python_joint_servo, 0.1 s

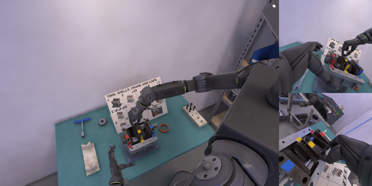R joints 45 19 -67 82 61 -53 -24, 494 35 225, 0 0 -100, 29 96 0, 7, tips 13 27 105, 13 54 105, 6 38 58, -8 34 52, -18 33 48. L joints 37 63 -97 89 56 42 66, 416 206 227, 13 -92 -36, -98 -7 -20, 81, tips 12 25 95, 18 -104 95, 3 -104 96, -10 -104 93, -24 -101 75. Torso joints 937. Base. Camera 137 363 976, 48 -50 -72, -75 -66 -4
right.servo_j([0.780, 0.333, -1.164, 1.426, 1.069, -0.931, -0.411])
right.gripper.move(0.007)
right.move_thumb(0.013, 0.027, 0.105)
right.move_index(0.013, 0.054, 0.105)
right.move_middle(0.006, 0.038, 0.058)
right.move_ring(-0.008, 0.034, 0.052)
right.move_little(-0.018, 0.033, 0.048)
left.servo_j([0.638, 1.093, -1.700, 1.561, 0.981, 0.740, 1.160])
left.gripper.move(0.081)
left.move_thumb(0.012, 0.025, 0.095)
left.move_index(0.018, -0.104, 0.095)
left.move_middle(0.003, -0.104, 0.096)
left.move_ring(-0.010, -0.104, 0.093)
left.move_little(-0.024, -0.101, 0.075)
torso.move(0.937)
base.move(0.000, 0.000, 0.000)

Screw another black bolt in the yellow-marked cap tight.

right.gripper.move(0.009)
right.move_thumb(0.007, 0.026, 0.105)
right.move_index(0.018, 0.055, 0.105)
right.move_ring(-0.008, 0.034, 0.051)
left.move_thumb(0.013, 0.026, 0.094)
left.move_middle(0.004, -0.105, 0.096)
left.move_little(-0.024, -0.100, 0.076)
